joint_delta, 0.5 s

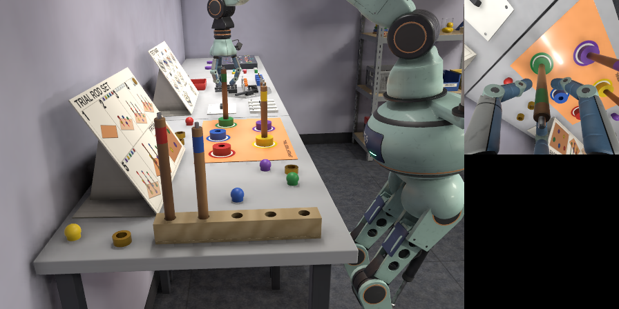R joints 32 40 75 5 59 -145, 504 -313 162, 1 1 -100, -35 94 0, 37, tips 0 -26 146, 23 13 146, -23 13 146. Torso joints 285. Base. Camera 470 1145 433, 1 -94 -35, -100 0 -4

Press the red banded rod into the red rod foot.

R504467473498560502503t500498500i501501500m500501500 B500500500
